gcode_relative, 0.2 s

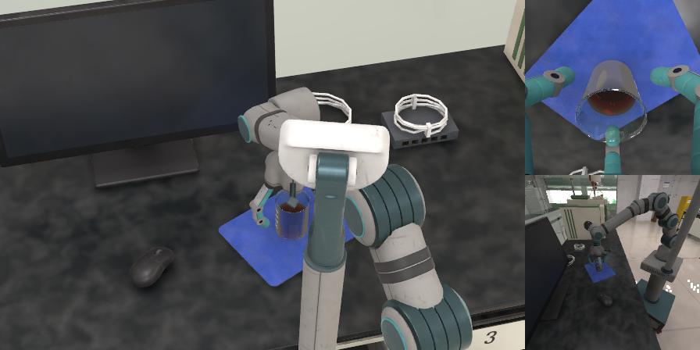R 404 497 913, 0 0 -100, 0 100 0, 107, tips 0 -63 179, 55 32 178, -55 32 178. Camera -666 -102 2312, 58 37 -73, 53 -85 0

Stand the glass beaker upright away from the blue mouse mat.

G91 G1 X0.0 Y0.0 Z0.0 A0.0 B0.0 C0.0 S97.0
M100 (thumb) 0.0 2.7 0.0
M100 (index) -2.3 -1.7 0.0
M100 (middle) 2.3 -1.7 0.0
